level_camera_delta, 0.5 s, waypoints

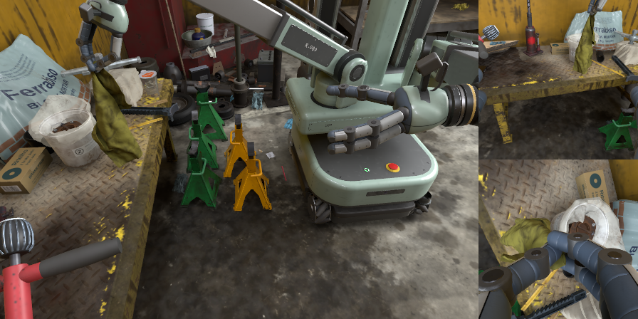R -341 269 625, -49 85 -20, -87 -45 22, 0, tips 0 -5 146, 12 -1 146, -12 5 148. L 146 265 388, -96 18 20, 20 0 98, 126, tips 0 75 145, 12 -74 147, -12 -74 147. Camera 1024, -3 68 73, 100 4 0

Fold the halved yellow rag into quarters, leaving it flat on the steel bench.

R504501516531449508500t500509496i500496498m500491496 L500500500
